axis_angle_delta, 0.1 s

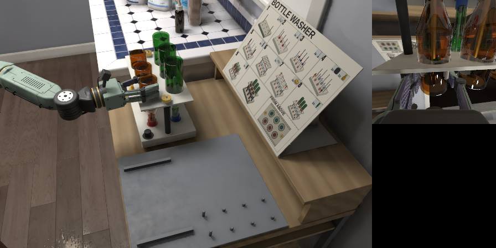R 802 157 1003, 99 11 0, -11 99 0, 55. Base. Camera 689 -602 1582, 21 68 -70, 96 -28 1

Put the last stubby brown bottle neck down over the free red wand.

position: 0.0 0.0 -0.4; gripper: 4.6
base: 0.0 0.0 0.0
